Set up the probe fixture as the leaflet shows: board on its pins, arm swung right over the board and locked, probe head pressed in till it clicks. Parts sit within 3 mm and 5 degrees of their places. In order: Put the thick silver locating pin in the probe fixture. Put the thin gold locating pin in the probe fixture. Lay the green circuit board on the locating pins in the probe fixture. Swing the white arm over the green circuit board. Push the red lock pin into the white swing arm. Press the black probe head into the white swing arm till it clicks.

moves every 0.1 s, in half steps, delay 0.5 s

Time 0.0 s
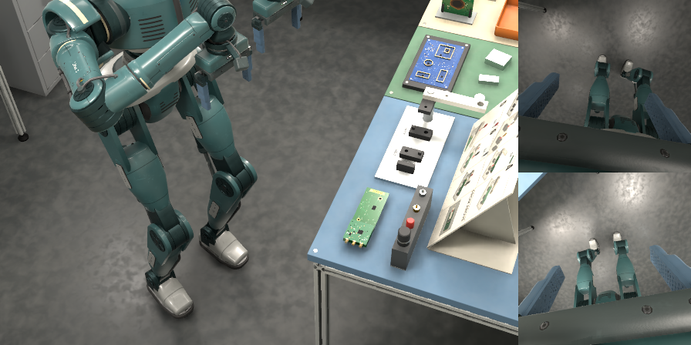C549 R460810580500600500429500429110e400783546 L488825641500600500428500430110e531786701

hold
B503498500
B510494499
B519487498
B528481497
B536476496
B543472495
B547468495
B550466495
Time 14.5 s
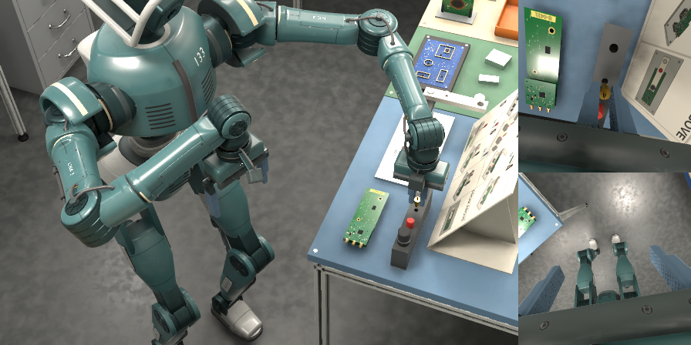C549 R468810507499600500426500432110e407784476 L563868545499600500592501460013e545805618

L503510580
L503514594
L501516598
L501518600
L501518600
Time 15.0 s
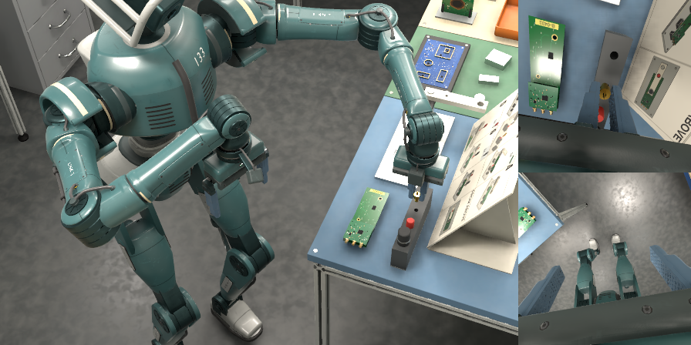C549 R468810507500600500426500432110e407784476 L563867551500600500592500460013e545803624

L501518602
L503518596
L503524586
L501530570
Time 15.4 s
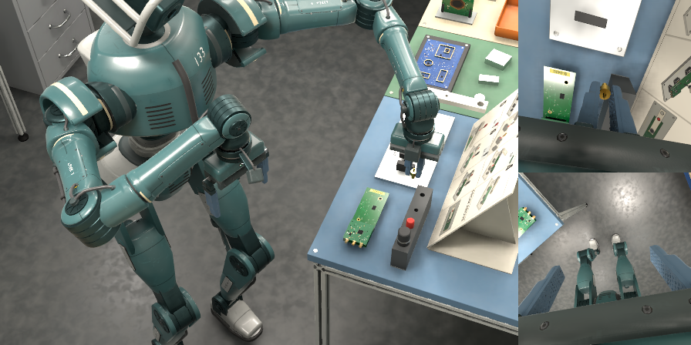C549 R468810507500600500426500432110e407784476 L564871572500600499592500460013e543804644

L501530546
L500526520
L500518508
hold
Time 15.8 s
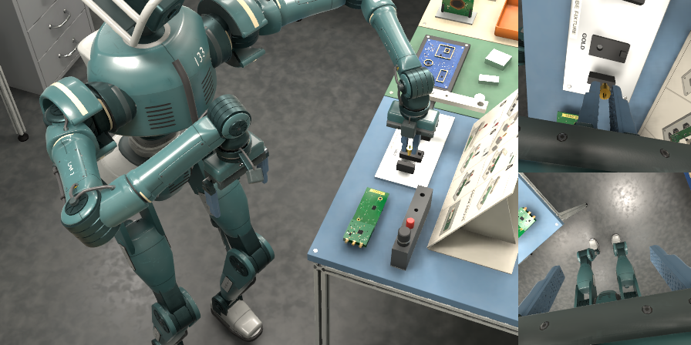C549 R468810507500600500426500432110e407784476 L564875593499600499592500460013e536803661

hold
hold
L502506498
L502512498
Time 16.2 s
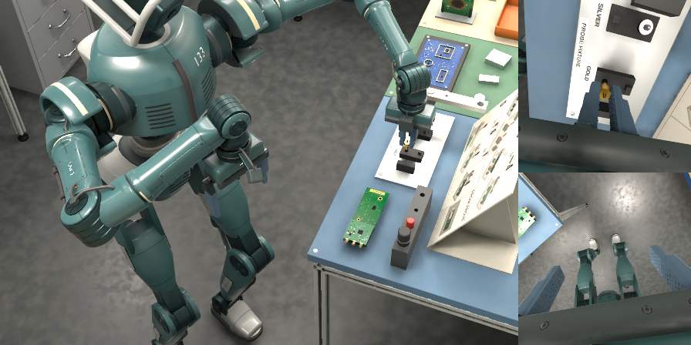C549 R468810507499600500426500433110e407784476 L564881600499600500592501460013e534803665

L500516500
L498516502
L498522502
L498528502
L500528502502502502500
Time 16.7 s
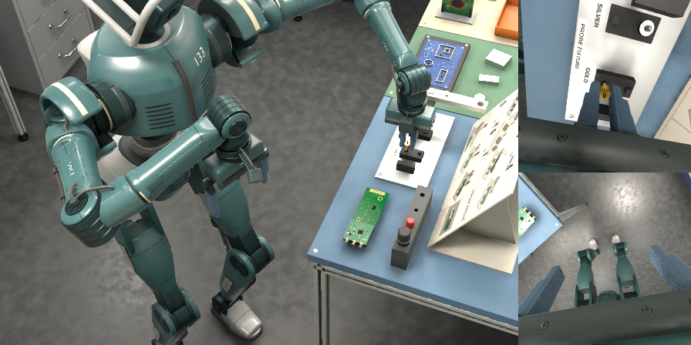C549 R468810507500600500426500433110e407784476 L565882600499600500592500460013e534803665

hold
hold
hold
L502500502500500498515
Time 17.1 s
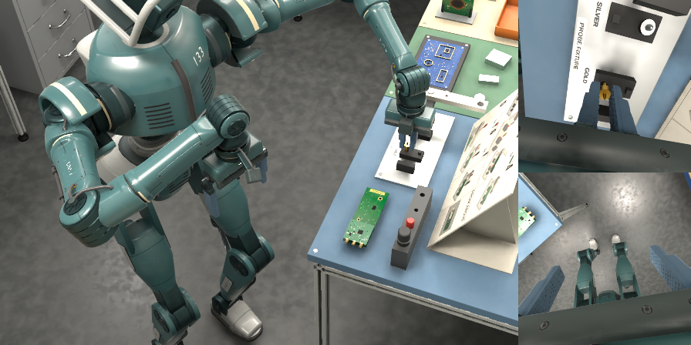C549 R468810507500600500426500432110e407784476 L565883599500600499592499460014e534803664

L502500502500500500510
hold
hold
L500498498
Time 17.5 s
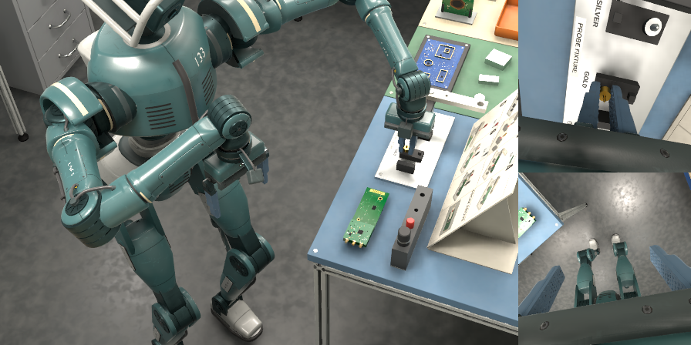C549 R468810507499600500426500433110e407784476 L564886600499600500591501459013e535804664

L498486494
L492472486
L480470466
L467476442500500500540
L457486426500500500540
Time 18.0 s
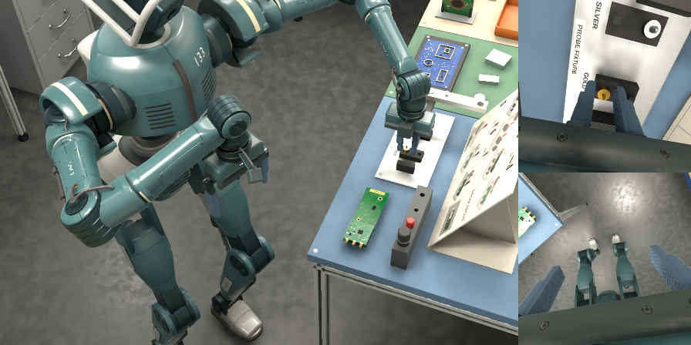C549 R468810507500600500426500432110e407784476 L565886600499600500591501460023e535804664

L451496419500500500540e527502442
L451500417500500500540e527504434
L451498415500500500532
L451500417
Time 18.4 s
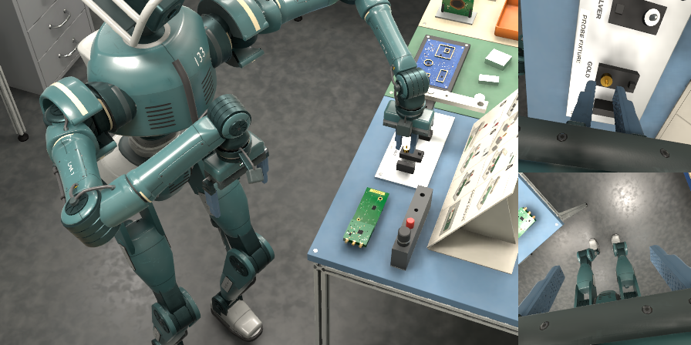C549 R468810507499600500426500432110e407784476 L562881596499600500591501460023e535804663

L451500417
L453504421
L459506430
L471512452
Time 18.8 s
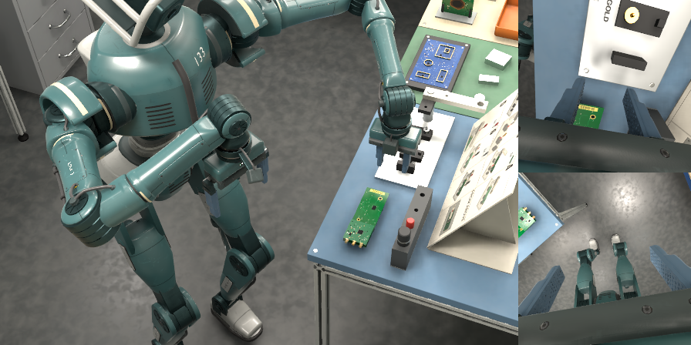C549 R468810507499600500426500433110e407784476 L551879577499600500591501460059e542805647

L486518474
hold
L500504498
L500500500500502498500
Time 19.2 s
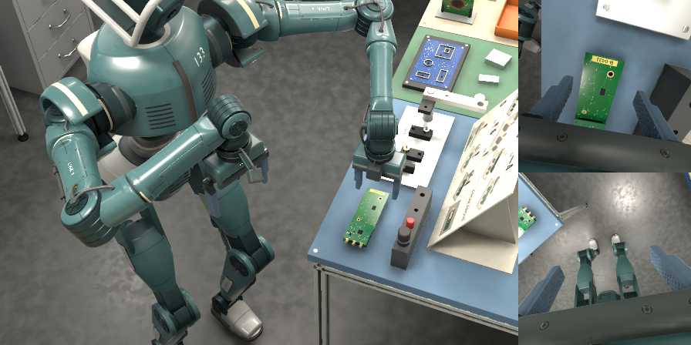C549 R468810507499600500426500432110e407784476 L540880559499600500591501460078e545808631

hold
L500500500500500500500
L500502500500500500490
L500510502
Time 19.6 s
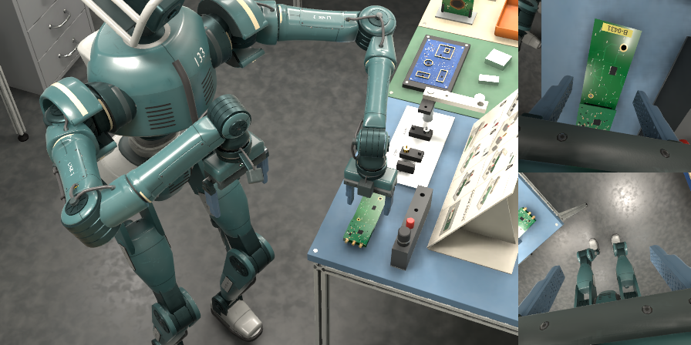C549 R468810507499600500426500432110e407784476 L537882554499600500591501460078e545810627

L498520502500498502500
L498524500
L500524500
L500522500
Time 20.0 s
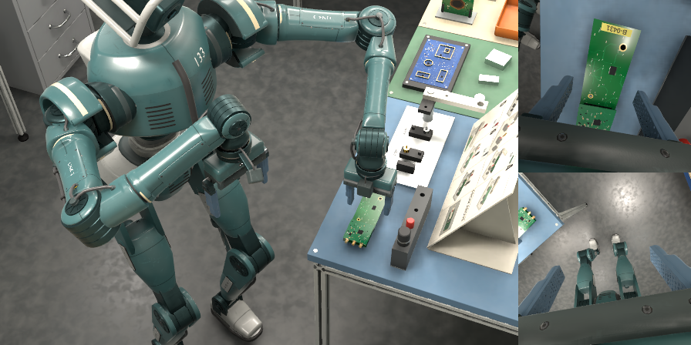C549 R468810507500600500426500432110e407784476 L537882554500600500591500459078e545810627

L500518500
L500510500
hold
hold
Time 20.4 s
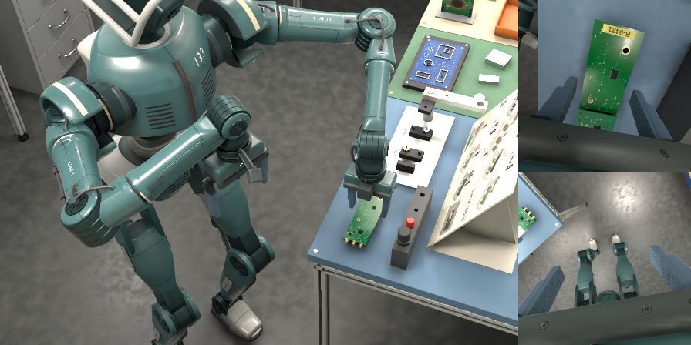C549 R468810507499600500426500432110e407784476 L537886554499600500592501460068e544811627

L500500500500500500481
hold
hold
hold
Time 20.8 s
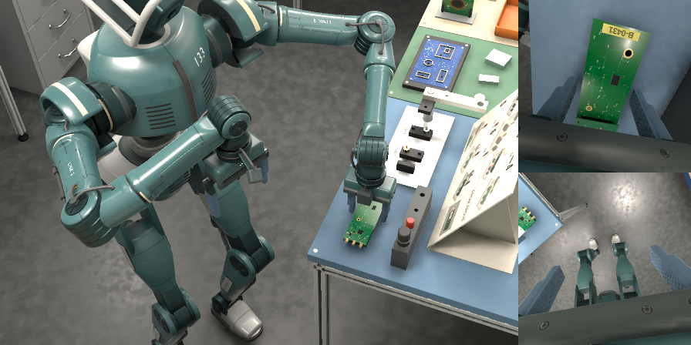C549 R468810507499600500426500433110e407784476 L537890554499600500592501460068e544813626

hold
hold
L500498500
L500488500500500500490
L500476500
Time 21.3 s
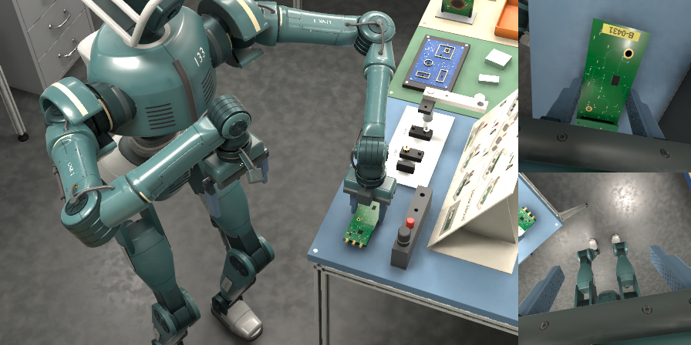C549 R468810507499600500426500433110e407784476 L537890554499600500592501460055e544813626

L500466500
L500462500e502480502
L500464500e502480502
L500470500e502486504
L500482500e502490504
Le500498498
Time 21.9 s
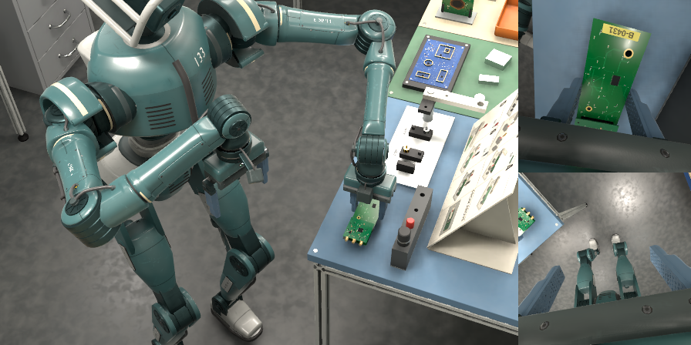C549 R468810507499600500426500432110e407784476 L537886554499600500592501460055e544811627

hold
hold
hold
hold
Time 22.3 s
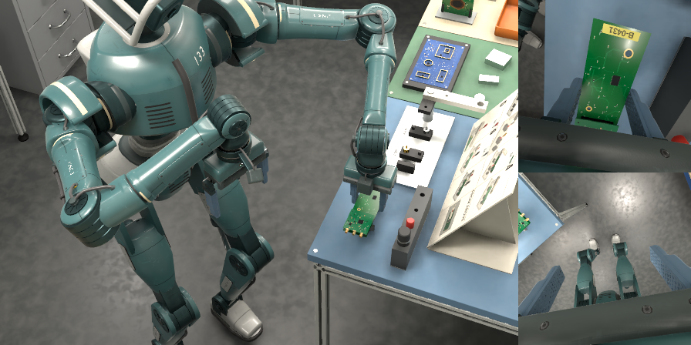C549 R468810507499600500426500433110e407784476 L537880554499600500592501460055e545808627

L508500514
L520500532
L535498552
L545498567
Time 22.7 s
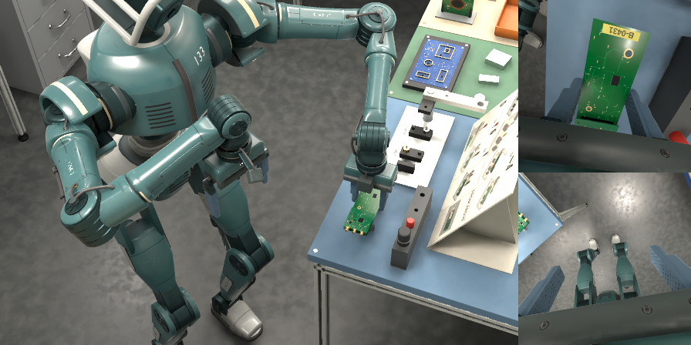C549 R468810507499600500426500432110e407784476 L537879554499600500592501460055e545808627

L551500579
L553500585
L555498585
L557498587
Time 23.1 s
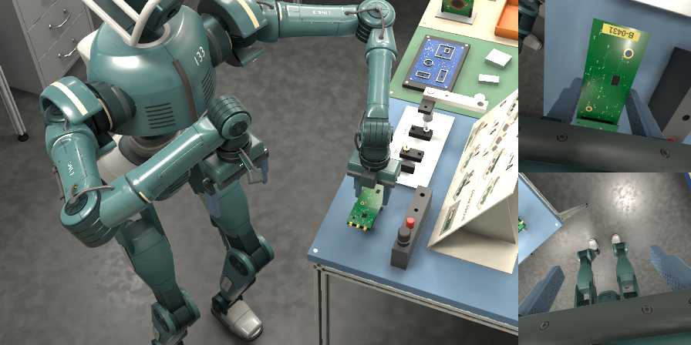C549 R468810507499600500426500433110e407784476 L540879559499600500591501460055e545808631

L555500585
L555500585
L553500581
L547502573
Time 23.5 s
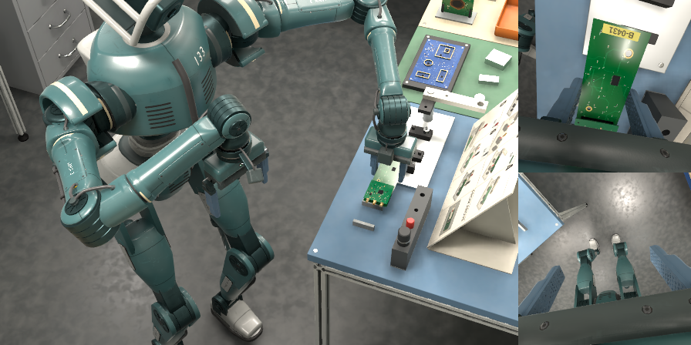C549 R468810507500600500426500432110e407784476 L553879579499600500591501460055e541805651

L533510550
L518516530
L508510512
hold
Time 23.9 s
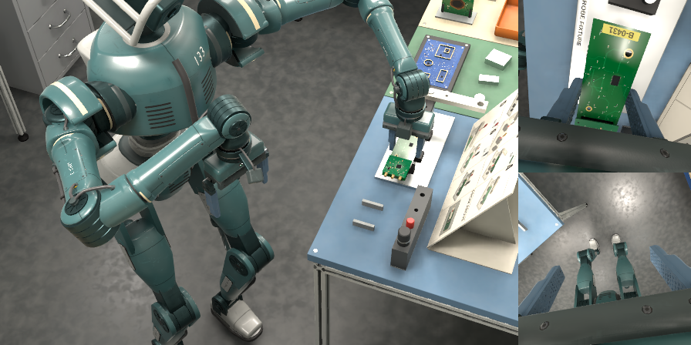C549 R468810507500600500426500433110e407784476 L564879595499600500591501460055e536803661

L500500500
hold
hold
L500506498
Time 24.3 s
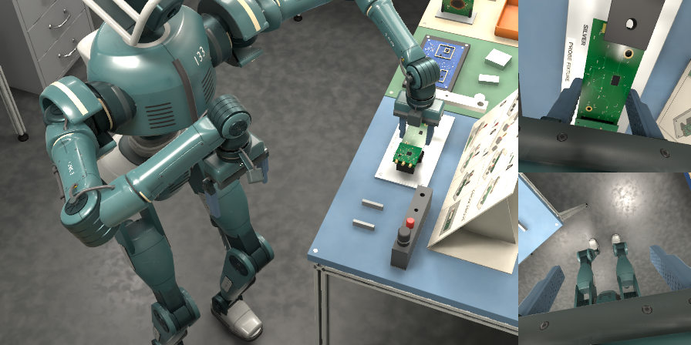C549 R468810507499600500426500433110e407784476 L570881605499600500591501460055e533802666

L500512498
L500512500
L498512500
L500512500
L500510500
hold
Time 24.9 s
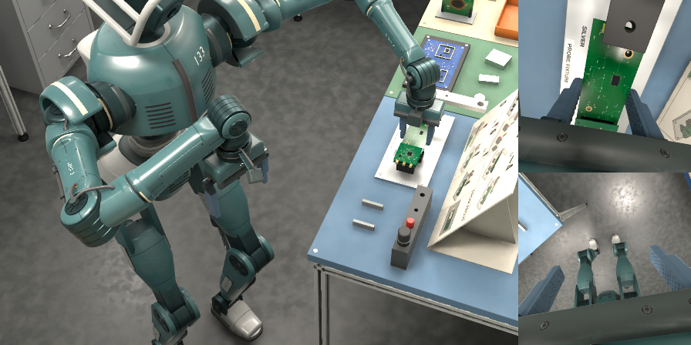C549 R468810507499600500426500433110e407784476 L570882604499600500592501460055e534803665

hold
L500502500500500502514
L500502500500500502513
L500502500500500500500
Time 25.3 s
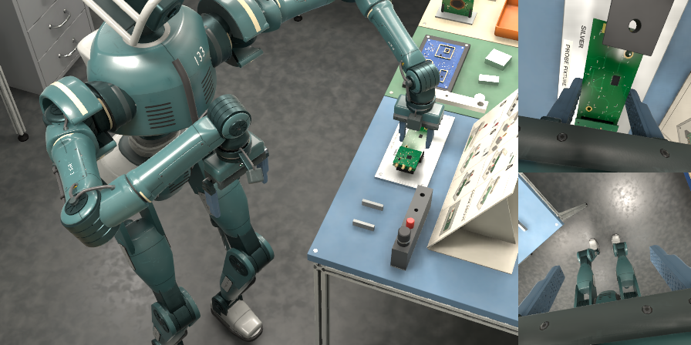C549 R468810507500600500426500432110e407784476 L570884604499600500592501460055e534803665

hold
L500496502
L500482500
L504464502
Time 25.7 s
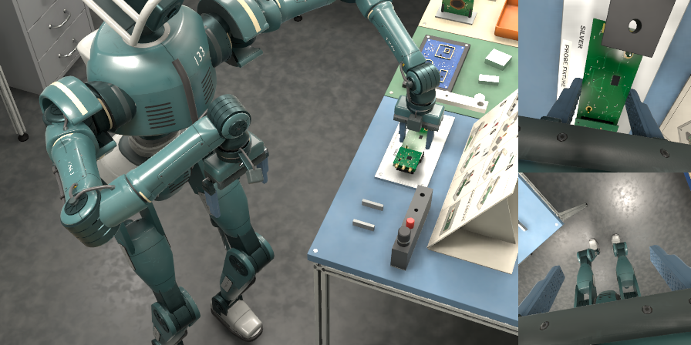C549 R468810507500600500426500432110e407784476 L570885604498600500591501460064e534803665

L516442510
L530426522500500500460
L550434537500500500460
L569446549500500500460
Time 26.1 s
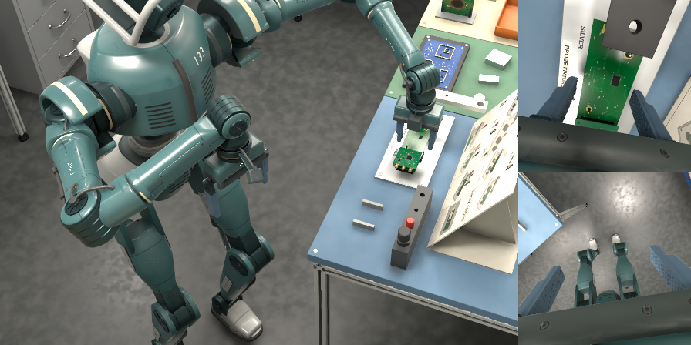C549 R468810507499600500426500432110e407784476 L570885605499600500592501460068e534803665

L577458555500500500460
L579464557500500500460
L581470559500500500460
L577478555
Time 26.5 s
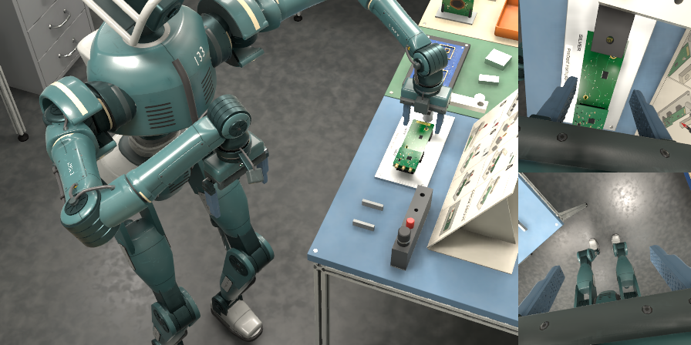C549 R468810507500600500426500433110e407784476 L577870609499600500591501460059e532801668

Re498500500 L565492547502500498500e518496470
L546510533
L528530518
L508546504
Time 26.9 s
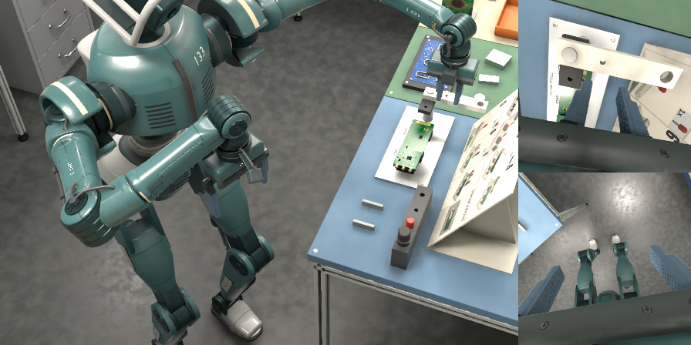C549 R468810507500600500426500432110e407784476 L593862620499600499591501460027e533800667

L498542494
L494526484
L492512468
L487504454
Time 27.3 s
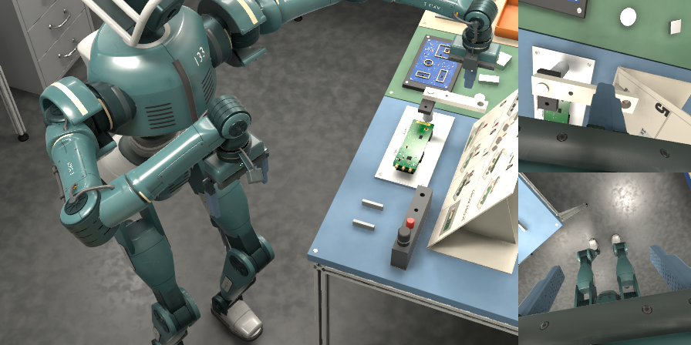C549 R468810507500600500426500433110e406784476 L605862629499600500591501460000e537800661

L477502444
L471500444
L463498450
L454500457
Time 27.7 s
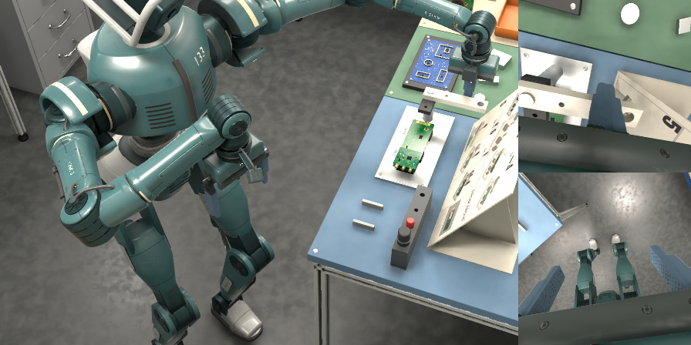C549 R468810507500600500426500432110e407784476 L604869626500600500592500460000e538802658

L448500465
L444500473
L448500483
L454500491
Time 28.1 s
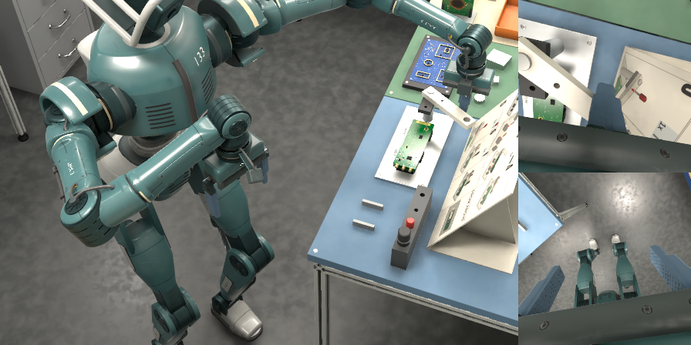C549 R468810507499600500426500432110e407784476 L598869614500600500591500459000e538802658

L464500496
L472500498
L478500500
L482500502
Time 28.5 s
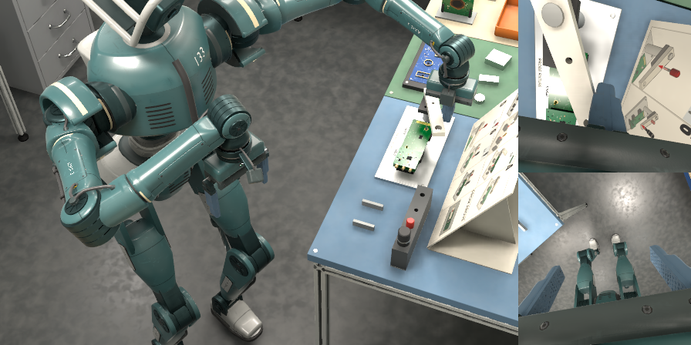C549 R468810507499600500426500432110e407784476 L586869608500600500591500459000e535802663

L490500502
hold
hold
L498486492
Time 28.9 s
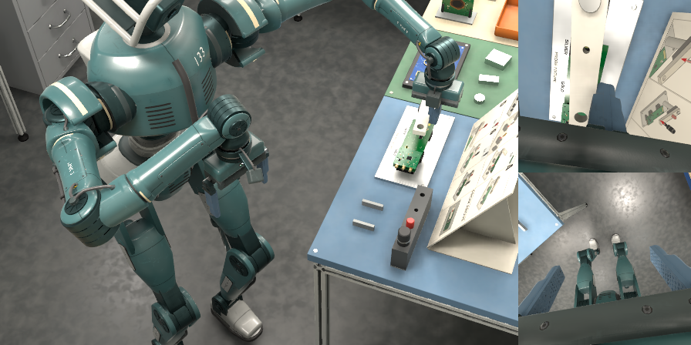C549 R468810507499600500426500432110e407784476 L580869608500600500591500460000e534801665

L498472476
L491470444
L483480414
L475492400e533500438
L471500394500500500536
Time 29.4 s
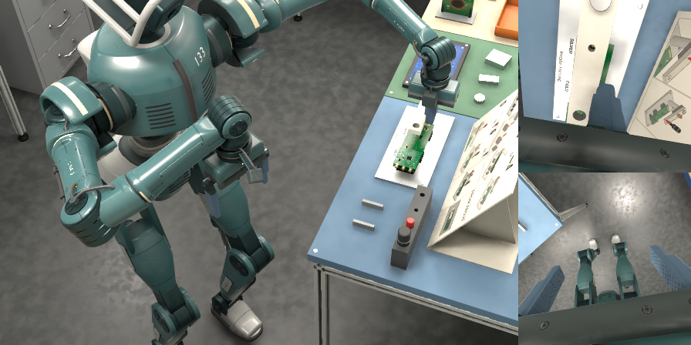C549 R468810507499600500426500432110e407784476 L579869608500600500591500460000e533801667

L471502390
L469504392
L471504392
L471502392
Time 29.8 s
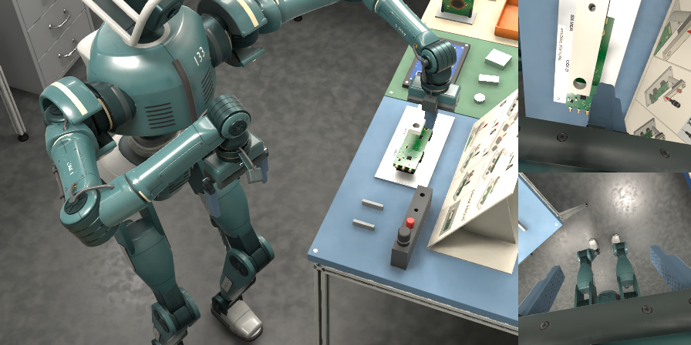C549 R468810507499600500426500433110e406784476 L576864594499600500591501459000e538801657

L469502392
L469502392e503498408
L473504398
L475506406
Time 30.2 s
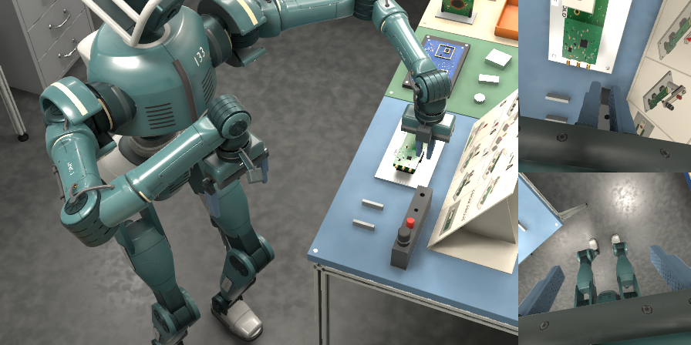C549 R468810507499600500426500432110e407784476 L568864570499600500591501459022e544803638

L481514434
L488518462
L496514484
hold
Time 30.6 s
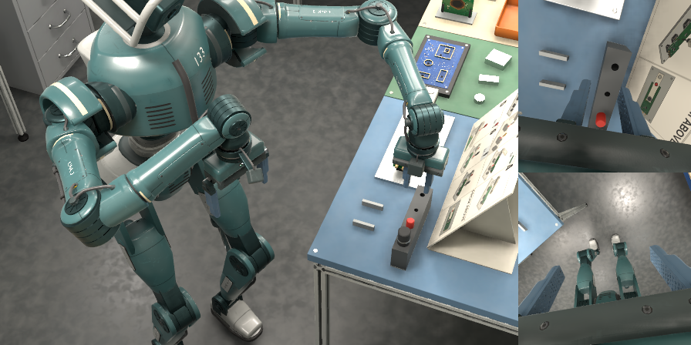C549 R468810507499600500426500433110e407784476 L562865549499600500591501460036e545803622

hold
hold
hold
hold
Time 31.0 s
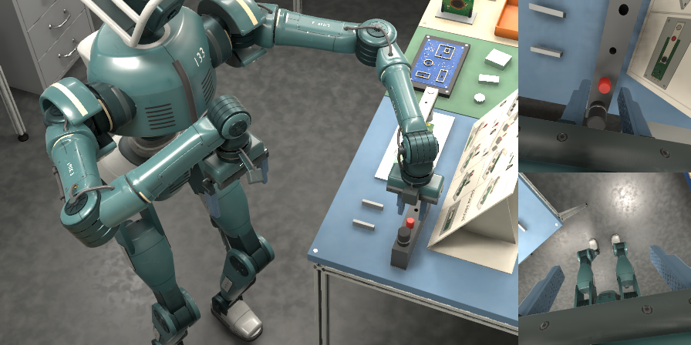C549 R468810507499600500426500432110e407784476 L558868534499600500591501460036e543805608

L500500502
hold
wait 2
L502512500500500500492
L502526500
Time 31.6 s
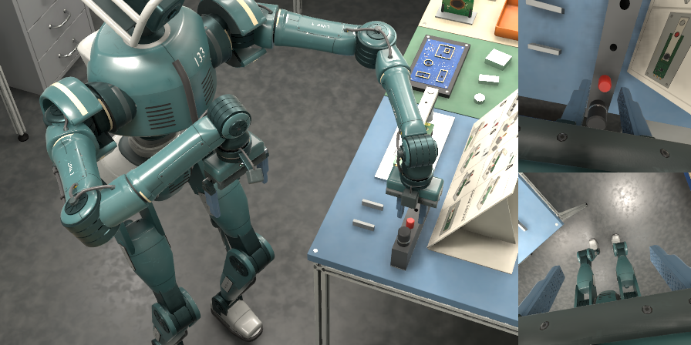C549 R468810507499600500426500432110e407784476 L558868534499600500591501459036e543805607

L500530500
L500526500
L500516500
hold
hold
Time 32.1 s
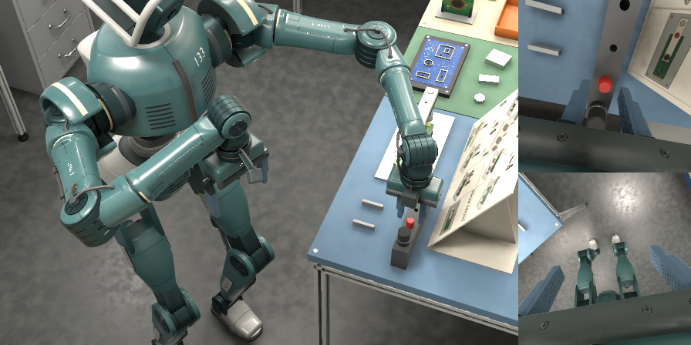C549 R468810507500600500426500433110e407784476 L558869534499600500591501460035e543806607

L498500498500500500483
hold
L500500500
hold
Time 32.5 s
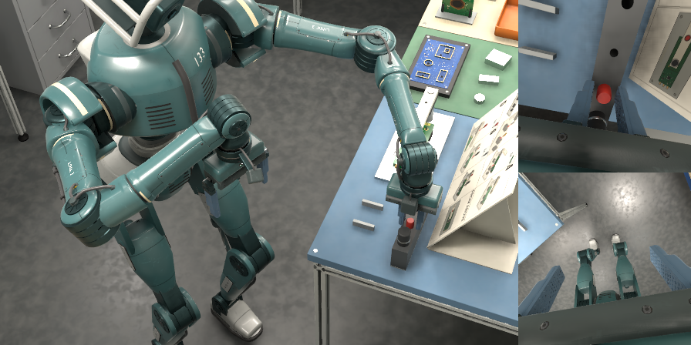C549 R468810507499600500426500433110e407784476 L558875534499600500591501460028e543808607

L500498500
L500488500500500500493
L500476500
L500466500
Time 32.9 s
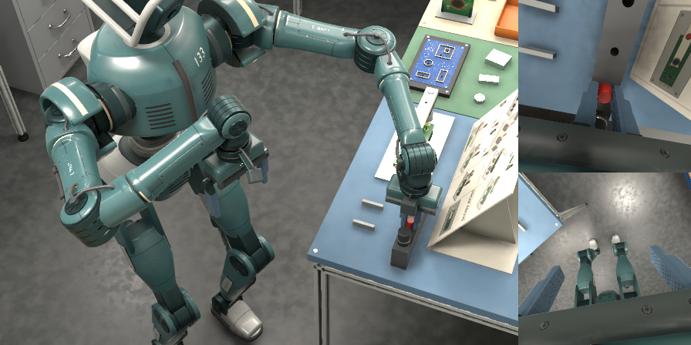C549 R468810507499600500426500433110e407784476 L558875534499600500591501460017e543808607

L500462500
L500464500
L500468500
L500482500
hold
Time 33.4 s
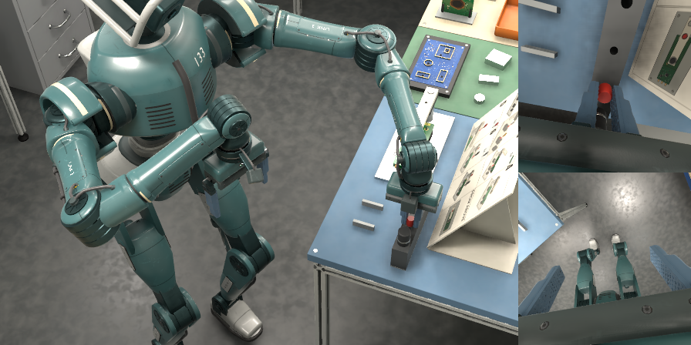C549 R468810507499600500426500432110e407784476 L558871534499600500591501459017e543806607

hold
L504498518
L508494542
L517490570
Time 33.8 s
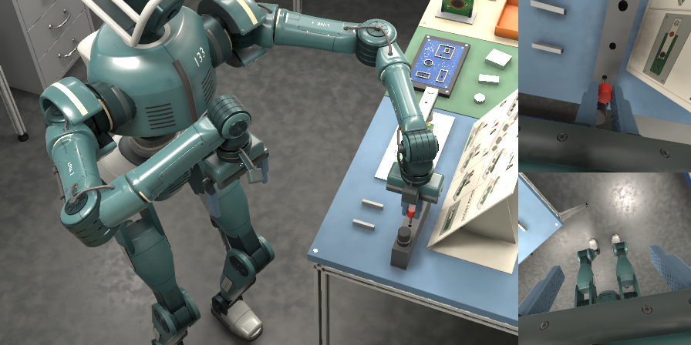C549 R468810507499600500426500432110e407784476 L558864534499600500591501459017e543803608

L521488590
L521486602
L521486608
L523486608
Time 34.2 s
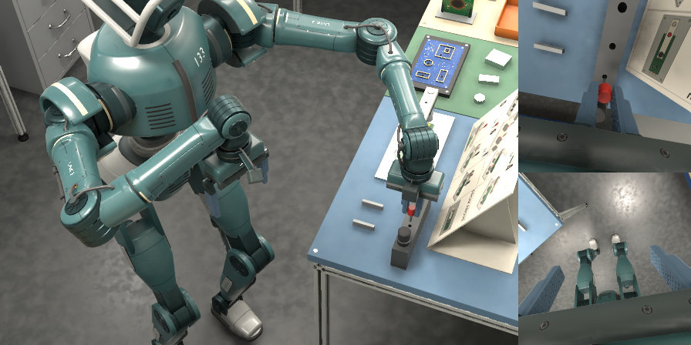C549 R468810506499600500426500433110e407784476 L558863535499600500591501459017e544803609

L523486606
L523484608
L523484608
L523486608
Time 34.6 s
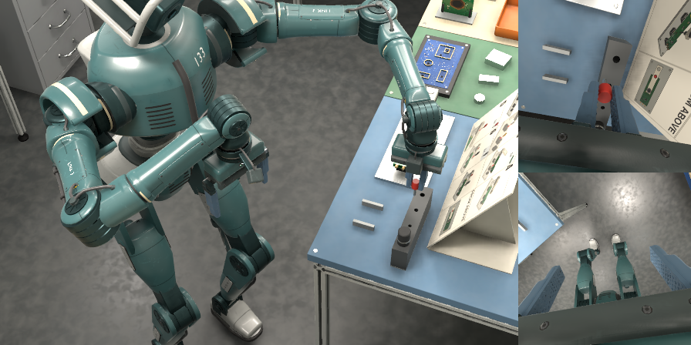C549 R468810507499600500426500432110e407784476 L563861554500600500591500459017e545802627

L523486610
L523486608
L523488606
L521494602
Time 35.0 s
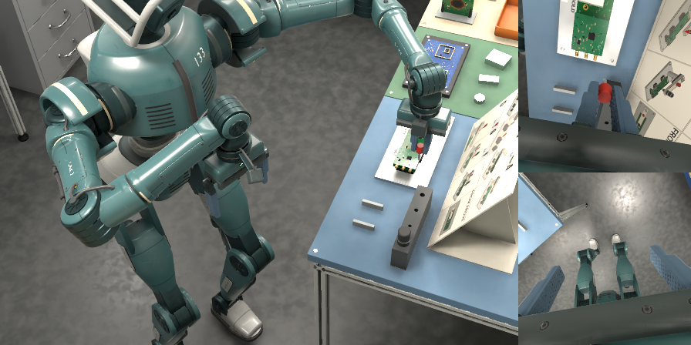C549 R468810507499600500426500432110e406784476 L569857581500600500591500459017e540800653

L519502590
L515514560
L508524532
L502518512
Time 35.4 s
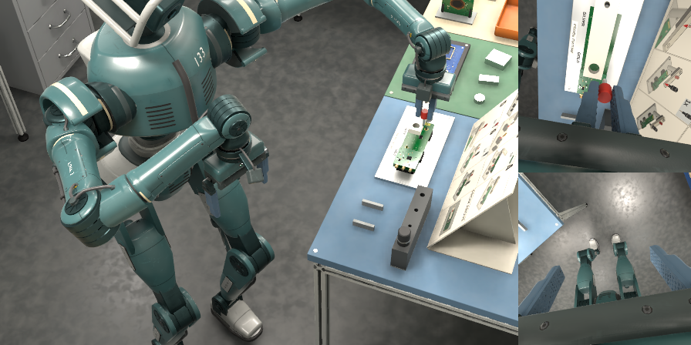C549 R468810507499600500426500433110e406784476 L574854604500600500591500459017e531799669

hold
hold
hold
L500506498
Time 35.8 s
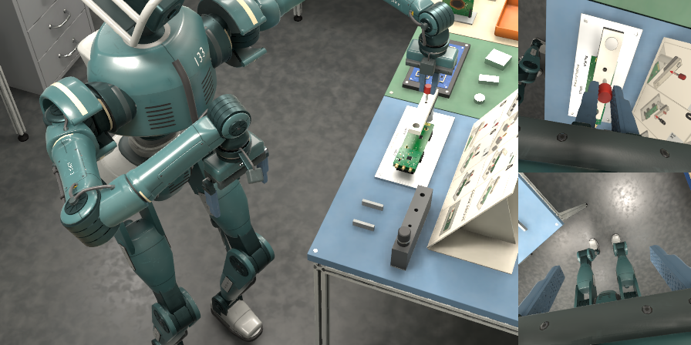C549 R468810507500600500426500432110e407784476 L578855620500600500591500459017e526799676

L500512498
L500518500
L500520500
L500522500
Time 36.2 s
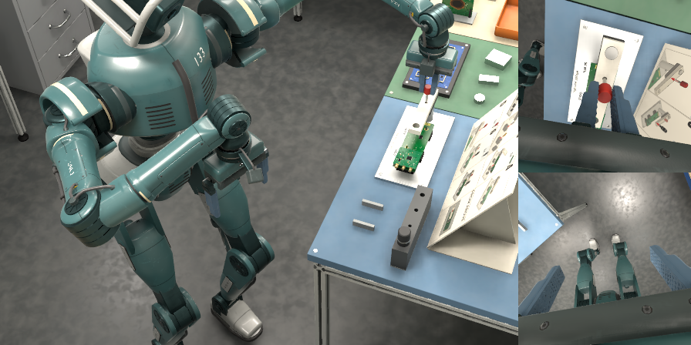C549 R468810507499600500426500433110e407784476 L578857622500600500591500459017e526799676

L500522500
L500522500
L500520500
L498512500
